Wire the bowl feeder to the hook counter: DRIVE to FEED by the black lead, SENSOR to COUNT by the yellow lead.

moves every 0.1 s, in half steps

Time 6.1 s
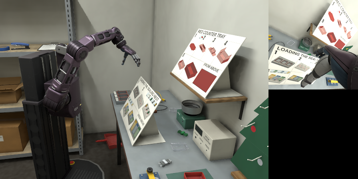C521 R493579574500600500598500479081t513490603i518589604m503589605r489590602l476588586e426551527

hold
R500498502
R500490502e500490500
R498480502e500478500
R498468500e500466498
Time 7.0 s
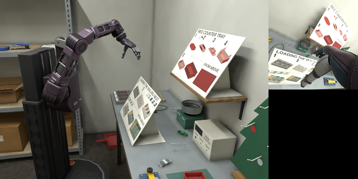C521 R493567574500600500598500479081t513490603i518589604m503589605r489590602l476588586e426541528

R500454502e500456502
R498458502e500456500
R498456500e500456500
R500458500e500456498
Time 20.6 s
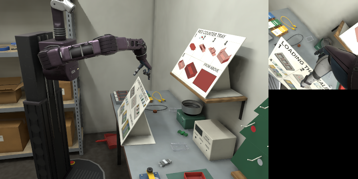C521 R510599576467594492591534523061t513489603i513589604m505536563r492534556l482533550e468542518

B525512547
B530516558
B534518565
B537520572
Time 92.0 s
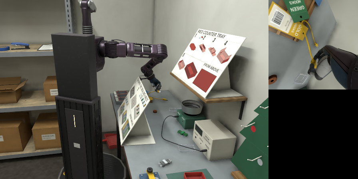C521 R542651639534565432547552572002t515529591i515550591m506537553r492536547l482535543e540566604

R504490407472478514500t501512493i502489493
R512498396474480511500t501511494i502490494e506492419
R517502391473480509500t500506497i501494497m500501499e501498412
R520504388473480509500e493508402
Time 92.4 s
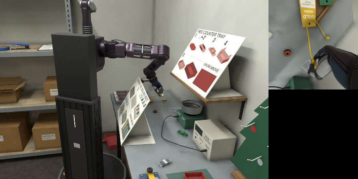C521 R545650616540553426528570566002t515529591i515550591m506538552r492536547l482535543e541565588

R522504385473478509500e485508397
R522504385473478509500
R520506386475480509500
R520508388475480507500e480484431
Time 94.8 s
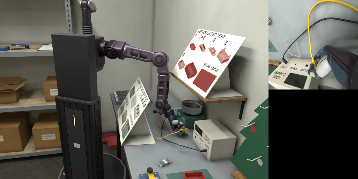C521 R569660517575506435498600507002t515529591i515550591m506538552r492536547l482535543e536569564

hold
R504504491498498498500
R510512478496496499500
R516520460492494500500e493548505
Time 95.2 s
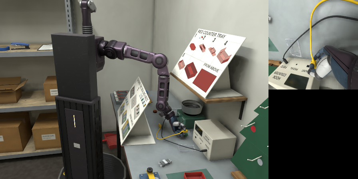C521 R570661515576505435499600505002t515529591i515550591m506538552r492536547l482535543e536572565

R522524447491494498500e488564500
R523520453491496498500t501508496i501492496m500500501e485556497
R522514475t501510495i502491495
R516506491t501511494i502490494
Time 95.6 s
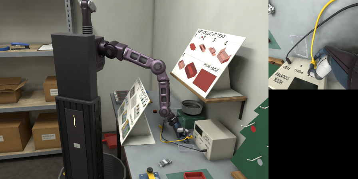C521 R576665505578500438500600500002t515529591i515549591m506538553r492536547l482535543e533582565

R511504502t501510495i502492495
R509504504t501512494i502491495
Rt501513493i502489494
Rt502515492i502488493
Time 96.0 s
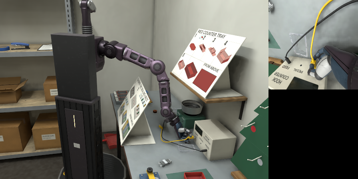C521 R577665505578501438499600500002t515529591i515549592m506538553r492536547l482535543e533583565

Rt502516491i502488491
hold
Ri503488492
Rt502517490i503487491
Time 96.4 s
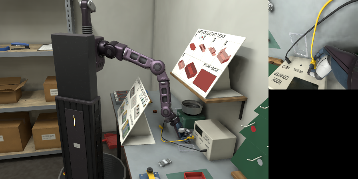C521 R577666505578501438499600500002t516529591i515549591m506538553r492536547l482535543e533583565

R501504504t502518489i503486490
R501506506
R505506507
R509506506
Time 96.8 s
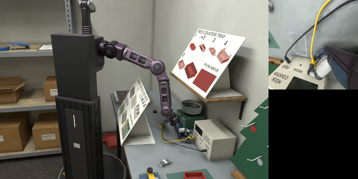C521 R578666506578501438499600500002t516528591i516548591m506538553r492536547l482535543e533583565

R511506506
R516506507
R516504507
R516504507
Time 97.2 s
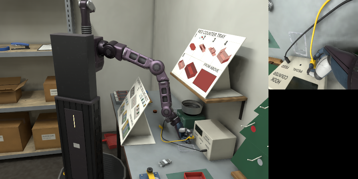C521 R578666506578502438498600500002t517528591i516548591m506538553r492536547l482535543e533583565

hold
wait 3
Rt499510496i501493496
Rt500501500i500499500
Rt500498500i500502500
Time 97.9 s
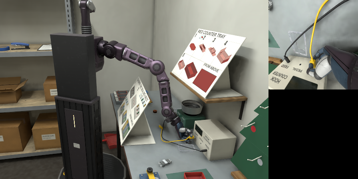C521 R578666506578501438498600500002t518528591i516548591m506538553r492536547l482535543e533583565

Rt500497500i500503500
hold
hold
Ri499505501
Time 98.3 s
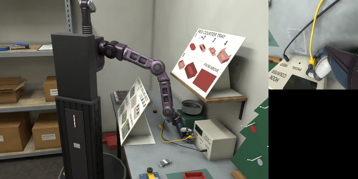C521 R580666506578501438499600500006t518525591i517548590m506538553r492536547l482535543e533583566

Rt499500499i499506501
hold
R499506504500500498500i499507501
Ri499507501
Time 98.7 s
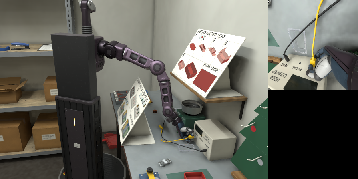C521 R580665506578501438499600500006t518525590i516549590m506538553r492536547l482535543e533583565

Ri499507501
R495506505i499508502
R484506503500500498500
R474504501i499508502
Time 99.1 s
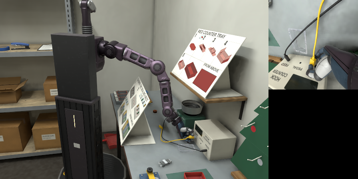C521 R580665506579500438500600500007t517525590i516550591m506538553r492536547l482535543e533583565

R465504501502500500500t500501500
R469502500513500502500
R480502500532500506500
R490502502547500509500
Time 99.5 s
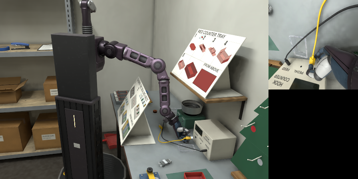C521 R575665505579508439498599510008t517525590i515554592m506538553r492536547l482535543e534580564

R495500505553500512500i500504500
R497496505555500511500
R500494500557500511500i500499499m500499501r500499501l500500501
R498496498555500511500t499500500i500497499m500499504r500499504l500500502
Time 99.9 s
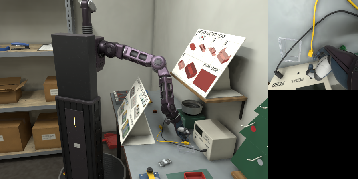C521 R575666506577536448491588547009t517526590i515557592m506538553r492536547l482535543e533576560

R496498501549500513500t498500501i500496500m500500505r500499503l500499502
R496498503535502509500t498500500m500500505r500499505l501498505
R496498503517502505500t498500500m500500505r500499504l500499503
Rm500499504r500499504
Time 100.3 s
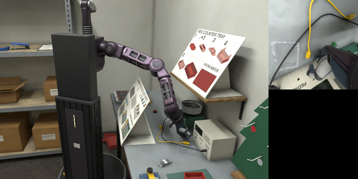C521 R574667506574553458486572568007t515526590i515553592m506537559r492534553l482533547e530580557

Rl500500501
Rr500500502
Rm500500501l501499502
Rl500500501
R499498504l500500501
Rl500500501
hold
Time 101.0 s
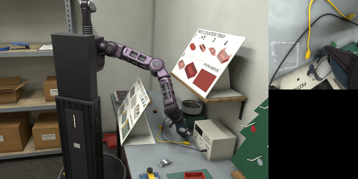C521 R574667506574553458486572568007t515526590i515553592m506537562r492534556l482533550e531580557

hold
Rt500504500i500495500
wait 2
Rt500500499i500498499
Rt501506497i502493496m500500498r500500498l500500498
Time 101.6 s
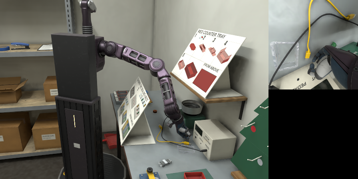C521 R574667506574553458486572568001t515529590i515549592m506537562r492534556l482533550e531580557

Rt500500499i500498499m499500500r500500499l501500500
Rt500506498i501494497m500500498r500500498l501500499
R503500504t499498502i499504502m500500501r500500501l500500501
R507500505
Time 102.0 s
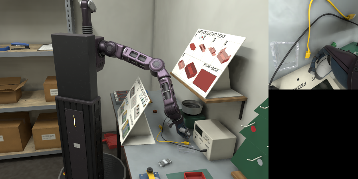C521 R574667506574553458486572568000t515533588i516544589m505537561r492534554l482533549e530580557

R509500506l500500501
R510498508t500499501
R510496508
R512496508
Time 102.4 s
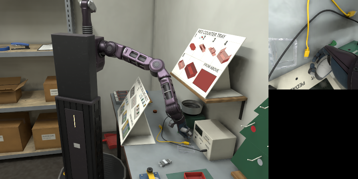C521 R577667507574553458486572568000t514530591i516548591m505537562r492534556l482533550e531580557

R512496508
R511498506
R513496505
R511498506
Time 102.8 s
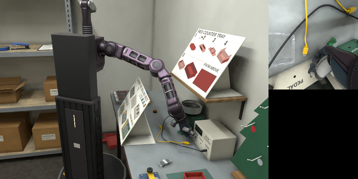C521 R580666508574553458486572568000t514530591i516548591m505537562r492534556l482533550e530581557

R509498504
R505498503
hold
hold
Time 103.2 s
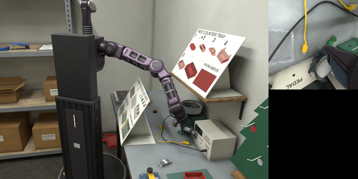C521 R581666508574553458486572568000t514530591i516548591m505537562r492534556l482533550e530581557

R492498502502500500500t499488500i498512500
R486496501504500499500t499486501i498513500
R477494498510506500500
R471490498517512503500t500495500
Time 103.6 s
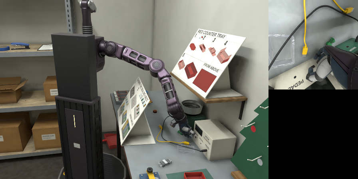C521 R579666508573554459487570570018t514518591i514560592m505537562r492534556l482533550e530581557

R467486498529518502500t500499499
R469482500537524503500
R469484500540526504500
R475484499537524503500
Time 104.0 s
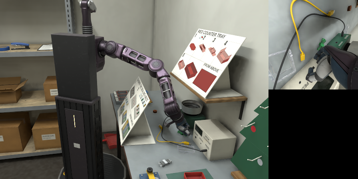C521 R572663508565567463500548588019t514517590i514561591m505537562r492534556l482533550e529580555

R482488500527516503500
R488490500516510501500
R493494504508506500500
hold
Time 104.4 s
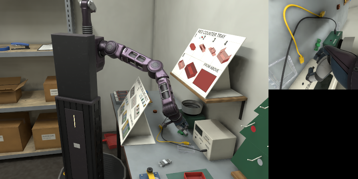C521 R570662508562571467506538592019t514517590i514561591m505537562r492534556l482533550e528581553

R498498502
hold
R498498502
R500498508 B499499499
R499498515500498500500 B498498497
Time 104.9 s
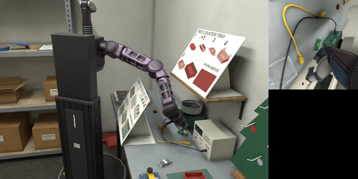C521 R570662508562571467506538592019t514517590i514561591m505537562r492534556l482533550e528581553

R500498520500496500500 B498496495
R499500527 B497495493
R499500535500496500500 B495493491
R499498543500496500500 B494492489
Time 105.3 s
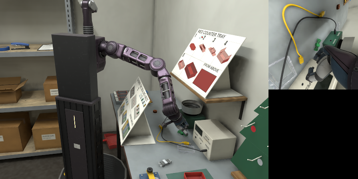C521 R570662508562571467506538592019t514517590i514561591m505537562r492534556l482533550e531578551

R498498548500494500500 B493491487
R500498553500494500500 B493490486
R499498558500494500500 B492489484
R499498560500494500500 B492488483
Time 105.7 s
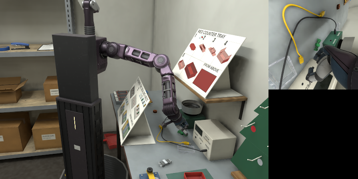C521 R570662508562571466506538592019t514517590i514561591m505537562r492534556l482533550e536571546

R498498565500492500500 B491487482
R498498567500492500500 B490487482
R499498569500492500500 B490487481
R498498570501492502500 B490486481
